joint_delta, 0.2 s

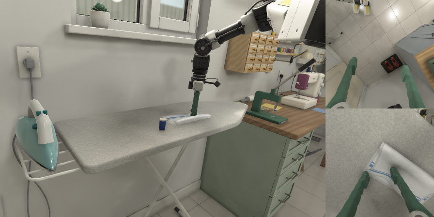R joints 34 103 -41 85 -58 16 86, 314 -783 896, 0 1 -100, 4 100 1, 60. L joints -5 137 38 110 -71 33 144, 507 402 1149, 0 0 -100, 0 100 0, 124. Torso joints 452. Camera 405 237 1222, 7 -95 -31, -99 -10 9

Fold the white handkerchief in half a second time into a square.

R493493509490494494493508 L500501501500500500501500
